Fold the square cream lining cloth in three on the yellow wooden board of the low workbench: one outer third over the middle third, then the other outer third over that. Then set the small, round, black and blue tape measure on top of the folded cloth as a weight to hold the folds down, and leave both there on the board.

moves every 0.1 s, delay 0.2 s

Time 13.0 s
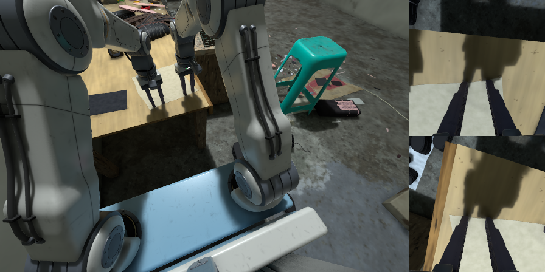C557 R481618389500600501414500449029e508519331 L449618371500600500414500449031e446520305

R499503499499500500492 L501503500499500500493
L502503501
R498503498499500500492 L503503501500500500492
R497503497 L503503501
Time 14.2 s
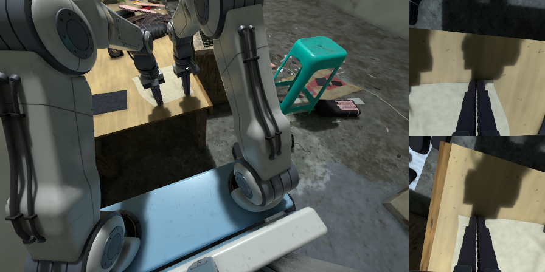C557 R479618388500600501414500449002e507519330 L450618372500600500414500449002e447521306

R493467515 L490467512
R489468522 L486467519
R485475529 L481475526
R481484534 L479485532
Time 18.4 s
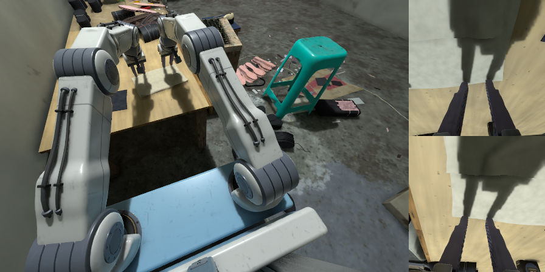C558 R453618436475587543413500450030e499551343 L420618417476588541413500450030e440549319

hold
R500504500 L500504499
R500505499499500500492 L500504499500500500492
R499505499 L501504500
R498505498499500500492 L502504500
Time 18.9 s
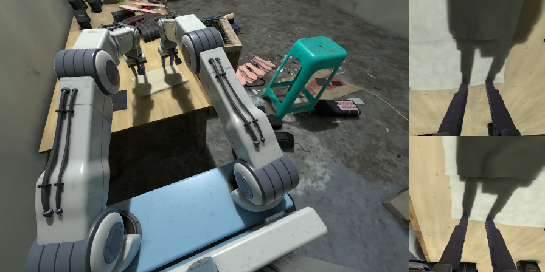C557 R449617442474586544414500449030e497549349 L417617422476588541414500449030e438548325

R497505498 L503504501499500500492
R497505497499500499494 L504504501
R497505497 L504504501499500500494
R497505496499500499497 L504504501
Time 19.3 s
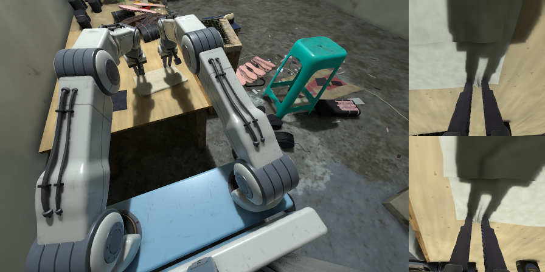C557 R449617442474586544414500449015e497550349 L417617423476588541414500449015e438548324

R496505496 L504504501499500499497
R496504496499500500497 L504503501
R498501496 L504500500499500499497
R500495496 L503494498
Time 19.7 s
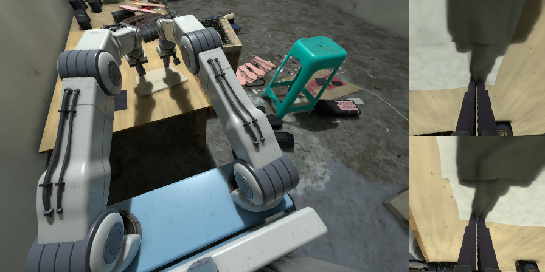C557 R448617441474586544414500449002e497550349 L418617423475588541414500449002e439549325

R502484495 L503483496
R505472493 L503472493
R509464487 L506464486
R514464480 L509466479
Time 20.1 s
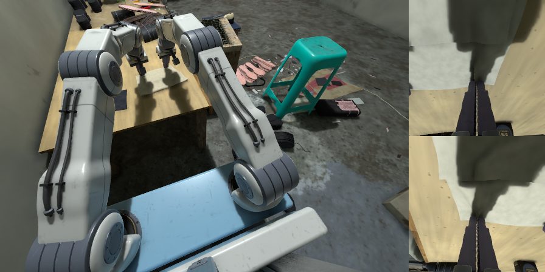C558 R451618435475587543413500450002e499550342 L422618418477588541413500450002e441550320

R518472471 L514472471
R521482465 L517482466
R522495462 L518495464
R522505463 L518505464
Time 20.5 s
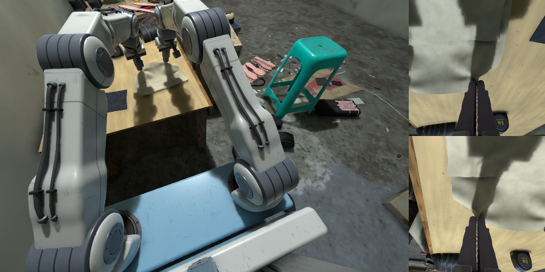C558 R454607430475586544413500450002e502538337 L425607413477588541413500450002e442539314

R519514467 L517515468
R517520471 L515520473
R513520478 L511520480
R509516485 L508516486
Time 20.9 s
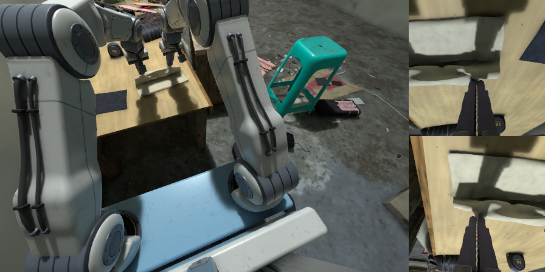C558 R460607418475586544413500450002e506526329 L430607402477588541413500450002e445528306

R505510492 L504510492
hold
hold
hold
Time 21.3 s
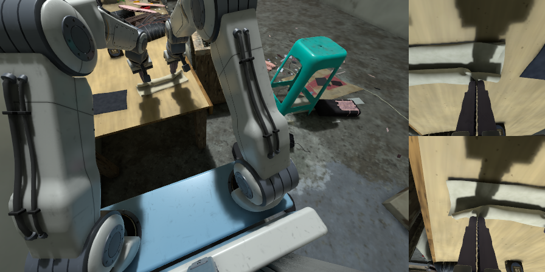C558 R464612413475587543413500450002e507523326 L433612397477588541413500450002e446526304

hold
R500500499500500500520 L500500500500500500520
hold
hold
R500500500
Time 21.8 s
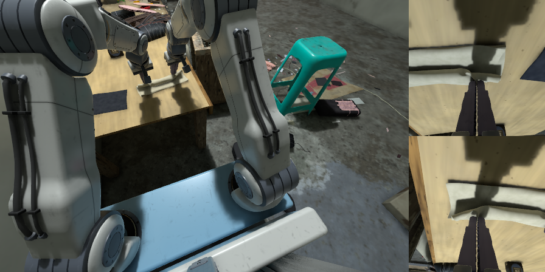C558 R464613412475587543413500450009e507523326 L433613396477588541413500450004e446525304

R500497500 L500497499
R500493500 L500492499
R502483498500500500506 L501482498500500500506
R505470497 L501470496
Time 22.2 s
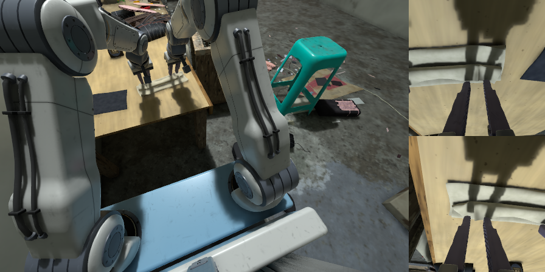C558 R464613412475587543413500450022e507523326 L433613396477588541413500450022e446525304

R516464494498501499507 L498461492499501500505
R534464490494503497500 L492457485496501498500
R552473487491506496506 L486462480494502497500
R565485485488507495500 L482471476493502496500
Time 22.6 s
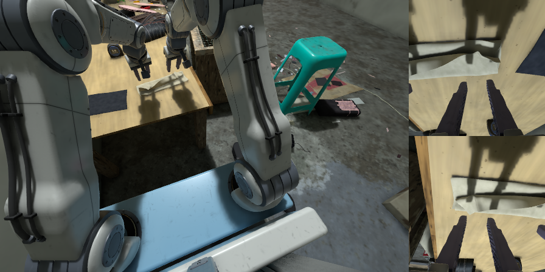C558 R465606411475587543413500450035e509520323 L433606395477588541413500450033e446523301

R572495484486508495506 L480480474492503496505
R575500483486509495500 L478484473492503496500
R576502483486509494505 L477486473491503496503
R576502483486509494500 L477487473491503495500
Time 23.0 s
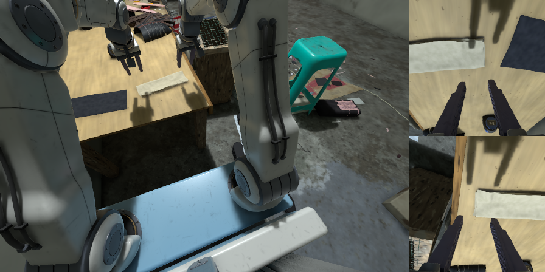C558 R483599407481592535410498456047e517515320 L428595389481592535412500452038e443518296

R576503483486508494506 L477487473491503495503
R576502483486509494500 L477486473491503495500
R576502483486509494505 L477486473491503496503
R576502483485509494500 L477486473491503496500
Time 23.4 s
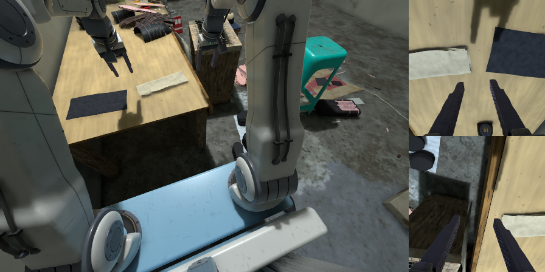C558 R506600401489597522406498465058e524513319 L421591381486595527411500455044e439515292

R575506481485509494506 L478487474492503496500
R572513479484509494500 L479487475492503496500
R565524474484509495504 L482489478493502496503
R555537470483509495500 L485491482494502497500
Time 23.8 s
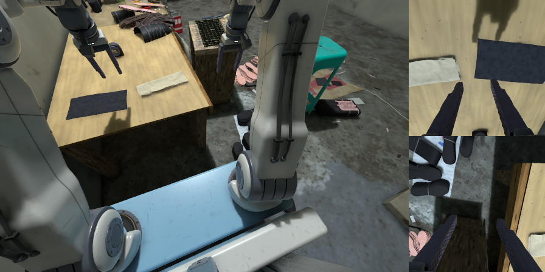C558 R529601396496600508403498475069e532514321 L414587373491598518409500458047e435514290

R542548466484508496503 L490494488496501498500
R529557464484507496500 L494497493
R520562463485506497500 L497499496
R514565464486506497500
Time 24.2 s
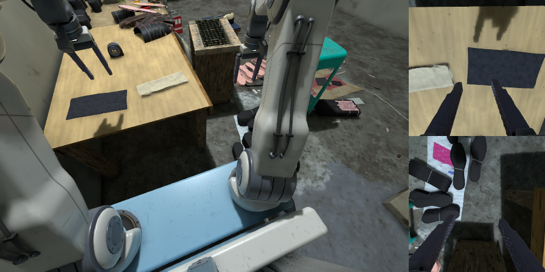C558 R547610387501600490401499484076e539518326 L408584367495599512408500460050e432514289

R511566465486505498503
R509567466487505498500
R507568468487504498500
R505569471487503498500
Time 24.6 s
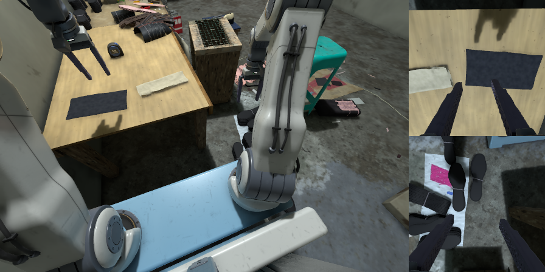C558 R553630376502597475400500491079e542525333 L408584366495599511408500460050e431514288

R503570474487502499500
R502571476487501499500
R501571478487500499500
R500571479488500499500
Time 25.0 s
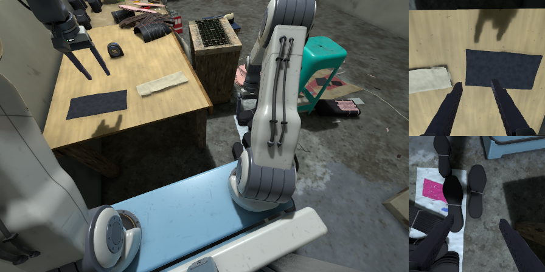C558 R554651366502592461400500495079e544538343 L408584366495599511408500460050e431514288

R499567480488500499500
R499560482490500499500
R499549486492500499500
R500535490494500499500
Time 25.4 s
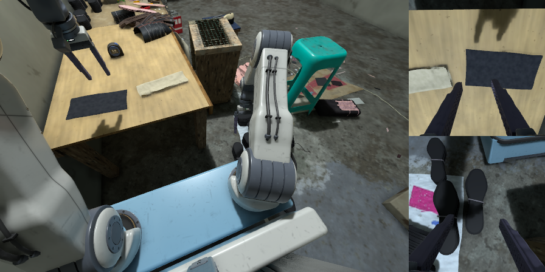C558 R555673360502586448400500495079e546558352 L408584366495599511408500460050e431514288

R500522494
R500512497
hold
hold
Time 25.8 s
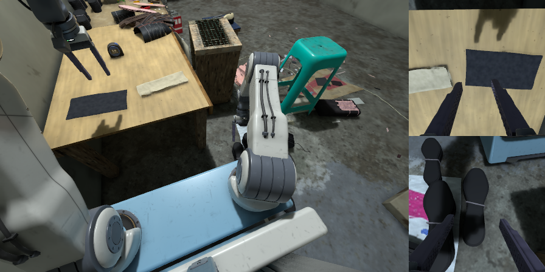C558 R554686356503581442400500495079e546572355 L408584366495599511408500460050e431514288

hold
hold
R501504497499500500500
R501509493497500500500
R503519485494499500500
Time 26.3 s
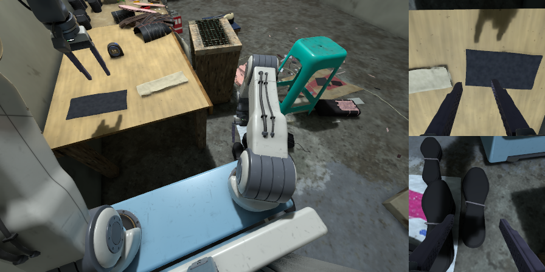C558 R554687355503581441400500495079e546573355 L408584366495599511408500460050e431514288

R504528478492499500500
R505539471490498499500
R506546466489498499500
R505548467490498499500
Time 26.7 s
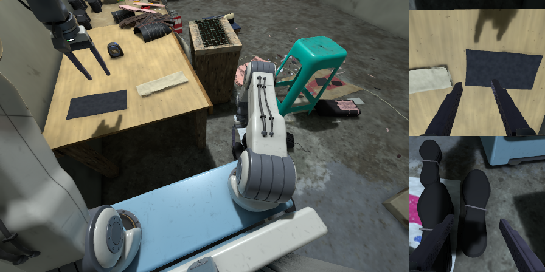C558 R555693351504577437400500494079e546579355 L408584366495599511408500460050e431514288

R504545471492499499500
R502541477
R502536481
R501529486
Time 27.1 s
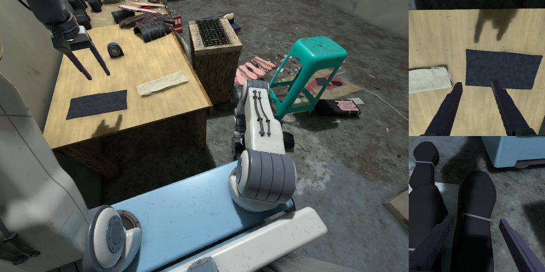C558 R556707341505570429400500493079e547595354 L408584366495599511408500460050e431514288

R501522490
R501514494
hold
hold
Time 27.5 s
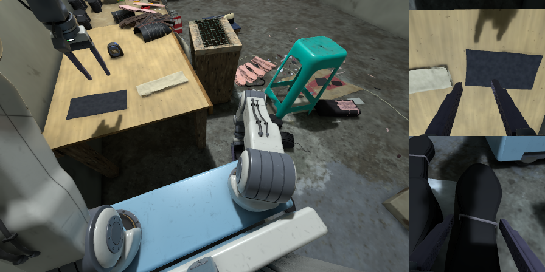C558 R557716337506569428400500493079e547605352 L408584366495599511408500460050e431514288

R500500500500500500460
R500500500500500500460
R500500500500500500460
R500500500500500500490
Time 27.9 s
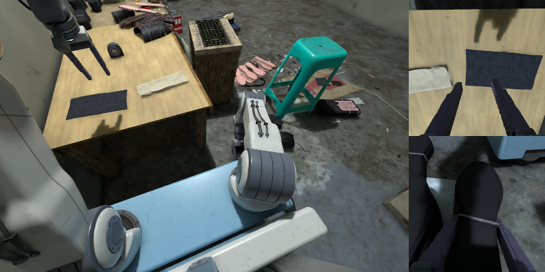C558 R557718336505569428400500493057e547607351 L408584366495599511408500460050e431514288

R500499500500500500490
R500496500500500500490
R500491500500500500490
R500481500
R500472501
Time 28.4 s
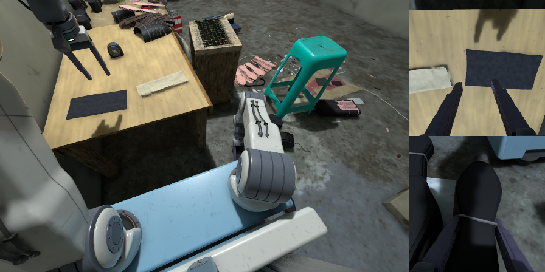C558 R557718336506570428400500492055e547607351 L408584366495599511408500460050e431514288

R500465500
R500460501
R500459500
R500461500
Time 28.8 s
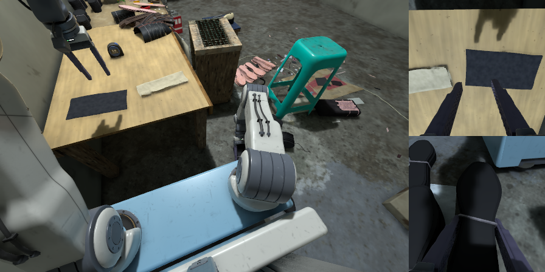C558 R557710336506570429400500492055e547599353 L408584366495599511408500460050e431514288

R500468500
R500476500
R500485500
hold
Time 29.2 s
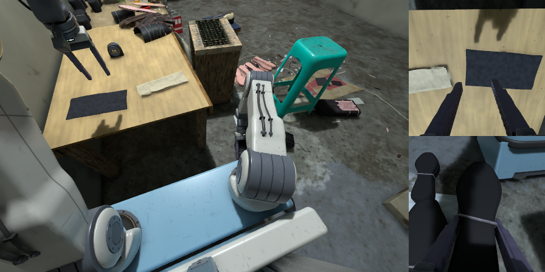C558 R557699336506570429400500492055e548587355 L408584366495599511408500460050e431514288

hold
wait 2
R500494502499502500500
R501489504499504500500
R504478508499508500500
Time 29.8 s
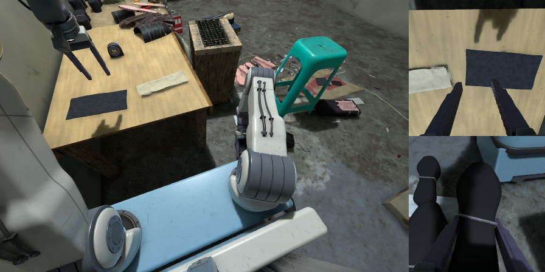C558 R557696336506570429400500492055e548584355 L408584366495599511408500460050e431514288

R506468511500513500500
R508456515500518500500
R509448518500522500500
R511442520499524500500
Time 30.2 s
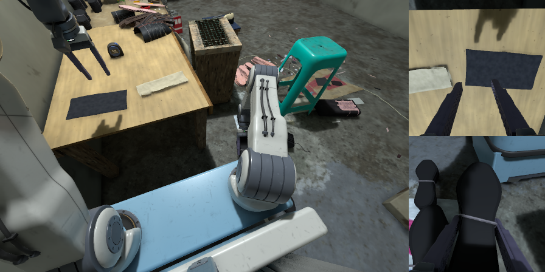C558 R558692338501569428400500499055e550580354 L408584366495599511408500460050e431514288

R512439521499525500500
R512438522499525500500
R512438522500525500500
R511439523500525500500
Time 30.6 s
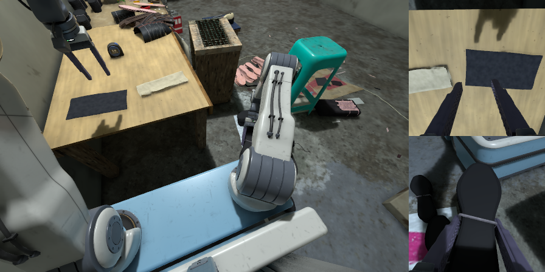C558 R561675344483570430403500524055e559569351 L408584366495599511408500460050e431514288

R510439523500526500500
R507440523499526501500
R504440522499526501500
R501441522499525501500
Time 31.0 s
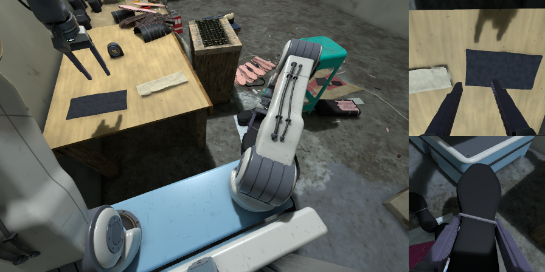C558 R564657351465570438413500549055e565558345 L408584366495599511408500460050e431514288

R499442522500525500500
R496443523500525500500
R494444523500526500500
R491445523500526500500
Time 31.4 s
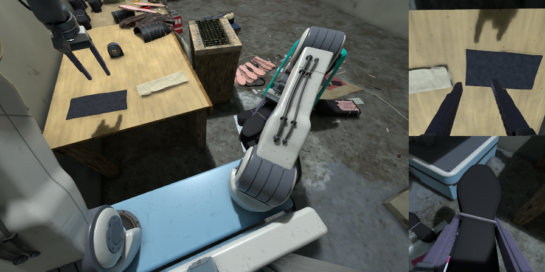C558 R565639357449570449430500571055e569549340 L408584366495599511408500460050e431514288

R489445522499526501500
R487446523500525501500
R485447523500525501500
R482448524500525501500
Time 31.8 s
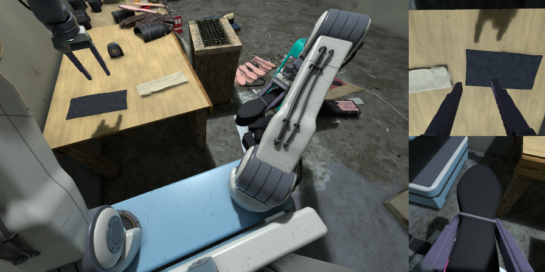C558 R563622365437570466452500588055e570539333 L408584366495599511408500460050e431514288

R476451526500526500500
R467454529499526501500
R458459532500525500500
R448468534500523501500
